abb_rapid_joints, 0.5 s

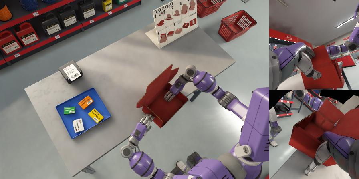R joints 63 21 -29 69 74 -93 -76, 516 -113 14, 0 4 -100, -15 99 4, 96, tips 15 -12 123, 21 104 125, 4 107 125, -12 107 122. L joints 27 15 18 87 111 -87 -66, 436 163 103, 15 -89 -43, -35 36 -86, 64, tips 15 -7 125, 21 -86 126, 4 -87 125, -12 -87 122. Torso joints 481. Base. Camera 266 486 1235, 32 -29 -90, -58 -81 6
T_ROB_R: MoveAbsJ [62.9,21.2,-29.4,69.0,73.9,-92.7,-76.4], vmax, fine, tool0;
T_ROB_R: g_MoveTo 96.0;
T_ROB_R: Set_thumb [15.0,-12.4,122.9];
T_ROB_R: Set_index [21.1,104.3,124.7];
T_ROB_R: Set_middle [3.9,106.5,125.2];
T_ROB_R: Set_ring [-12.4,107.1,121.9];
T_ROB_L: MoveAbsJ [27.1,14.6,18.2,87.1,111.3,-87.3,-66.2], vmax, fine, tool0;
T_ROB_L: g_MoveTo 64.4;
T_ROB_L: Set_thumb [14.9,-7.1,124.5];
T_ROB_L: Set_index [20.9,-86.5,125.8];
T_ROB_L: Set_middle [3.8,-86.5,125.2];
T_ROB_L: Set_ring [-12.4,-86.6,121.9];
Set_torso [480.6];
Set_base [0.0,0.0,0.0];

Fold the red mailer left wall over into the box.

T_ROB_R: MoveAbsJ [63.1,20.8,-30.7,68.5,72.1,-92.4,-75.7], vmax, fine, tool0;
T_ROB_R: Set_thumb [15.0,-12.7,122.6];
T_ROB_R: Set_index [21.1,106.0,124.8];
T_ROB_R: Set_middle [2.0,107.5,126.5];
T_ROB_R: Set_ring [-12.4,106.5,121.9];
T_ROB_L: MoveAbsJ [30.5,15.5,15.5,86.5,109.4,-89.6,-70.6], vmax, fine, tool0;
T_ROB_L: g_MoveTo 64.7;
T_ROB_L: Set_thumb [14.9,-7.2,124.5];
T_ROB_L: Set_index [21.8,-86.4,124.8];
T_ROB_L: Set_middle [3.9,-86.7,125.2];
T_ROB_L: Set_ring [-12.4,-86.8,121.9];
Set_base [-0.2,-0.1,0.0];
